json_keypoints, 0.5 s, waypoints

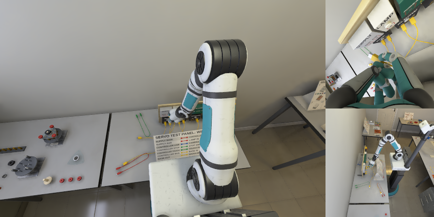R 514 36 1056, 41 20 -89, -91 11 -40, 21, tips 0 32 88, 12 -7 145, -2 -9 125, -10 9 145, 18 5 103. Base. Camera 15 176 1857, 59 -9 -80, -14 -99 0
{"arm": {"points": [464.2, 12.3, 1162.3, 532.4, 34.2, 1063.8, 494.9, 38.7, 1047.5], "thumb": [0.0, 32.4, 87.6], "index": [11.5, -7.3, 145.2], "middle": [-2.4, -9.3, 124.7], "ring": [-10.5, 8.9, 145.4], "little": [17.7, 5.5, 102.7]}, "base": [0.0, 0.0, 0.000]}

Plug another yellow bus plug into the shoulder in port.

{"arm": {"points": [473.1, -91.0, 1113.1, 539.9, -89.7, 1011.4, 505.4, -73.8, 997.0], "thumb": [0.0, 28.5, 99.8], "index": [-5.3, 2.4, 133.2], "middle": [-12.4, -17.0, 106.8], "ring": [3.8, -4.4, 133.3], "little": [20.5, 7.2, 90.5]}}
